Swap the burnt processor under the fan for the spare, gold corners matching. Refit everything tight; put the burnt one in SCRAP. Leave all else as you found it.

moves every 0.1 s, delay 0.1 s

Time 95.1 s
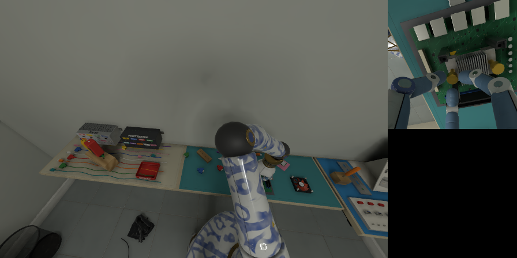C545 R588673330500600500589500546022t500481647i517510647m484509646e525566305 E525545

R500500499500555500500
R500500499499555500500e487517508
R500500500499555500500
R500501501500555500500e488516506
R500500500500555500500
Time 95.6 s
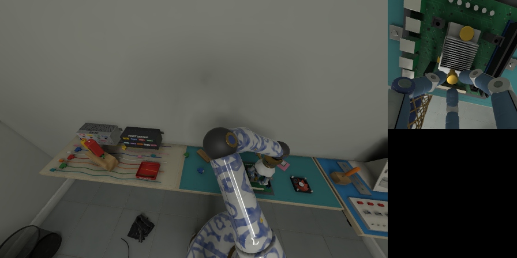C545 R588673330500600500589500455022t500481647i517510647m484509646e519573309 E525545

R499500499500555500500e490517505
R500500500500555500500
R500500500500556500500
R500500500499555500500e492516505
R500500500499555500500
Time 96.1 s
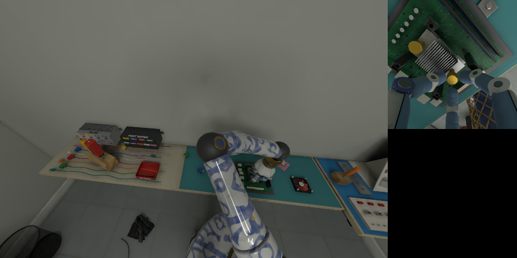C545 R588673330500600500505500400022t500481647i517510647m484509646e515581311 E525545

R500500501500555500500e494515504
R500500500500555500500
R500501500499555500500e495513503
R500502501500556500500
R500504500500543500500e498512503
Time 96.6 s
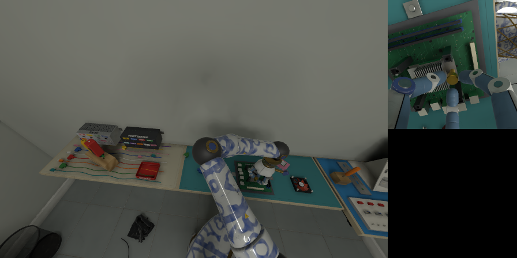C545 R588674331500600500411500454022t500481647i517510647m484509646e511590314 E525545

R500505499500520500500e500510503
R500504500500505500500
hold
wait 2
Rt500505500i495497500m504498501
hold
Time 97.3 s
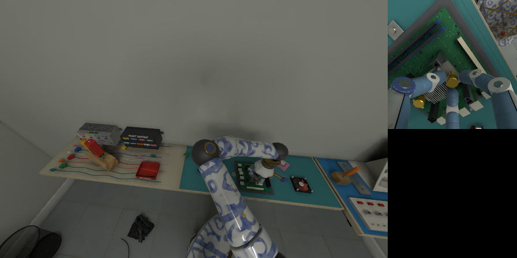C545 R588675331500600500404500471022t500481647i517510647m484509646e511593314 E525545

Rt500502499i497498499m502499499
Rt500505497i494496496m506497496
R500500500500487500500t500509496i490494494m509494494
R500500500500464500500t500510495i488493493m510494494
R500499500500448500500t500510495i488493493m510494494e504489498
